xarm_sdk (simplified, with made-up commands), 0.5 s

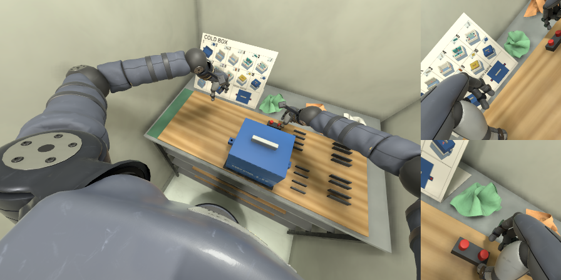R 683 -85 71, 0 18 -98, 100 1 0, 27, tips 15 18 124, 15 76 125, 6 43 75, -10 40 66, -21 39 59. L 590 232 202, 0 0 -100, -94 33 0, 50, tips 15 -9 126, 22 -86 127, 5 -63 117, -10 -40 66, -21 -39 60. Base. Camera 110 30 684, 44 23 -87, 45 -89 0
right.set_servo_cartesian([683.5, -84.9, 71.0, 179.9, -10.1, 90.8])
right.set_gripper_position(239)
right.move_thumb(14.7, 17.6, 124.1)
right.move_index(15.4, 75.9, 125.1)
right.move_middle(6.1, 43.4, 74.8)
right.move_ring(-9.9, 40.0, 66.3)
right.move_little(-21.0, 39.2, 59.3)
left.set_servo_cartesian([590.2, 231.6, 201.8, -179.7, 0.0, -109.2])
left.set_gripper_position(444)
left.move_thumb(14.7, -9.3, 126.2)
left.move_index(21.8, -86.0, 127.3)
left.move_middle(5.0, -62.8, 117.5)
left.move_ring(-9.6, -40.0, 65.9)
left.move_little(-21.0, -39.5, 59.6)
base.move(0.0, 0.0, 0.0)

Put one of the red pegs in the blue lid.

right.set_servo_cartesian([683.5, -84.9, 71.1, 179.9, -10.1, 90.8])
right.set_gripper_position(241)
right.move_thumb(14.5, 17.3, 124.1)
right.move_index(15.4, 76.1, 125.1)
right.move_middle(6.1, 43.4, 74.9)
right.move_ring(-10.0, 40.8, 65.9)
right.move_little(-20.7, 39.2, 59.2)
left.set_servo_cartesian([590.2, 231.5, 201.8, -179.7, 0.0, -109.2])
left.set_gripper_position(627)
left.move_thumb(14.8, 11.5, 123.4)
left.move_index(14.7, -106.1, 124.3)
left.move_middle(6.2, -43.5, 74.9)
left.move_ring(-9.7, -40.1, 65.2)
left.move_little(-20.7, -39.4, 59.6)
base.move(0.1, 0.0, 0.0)
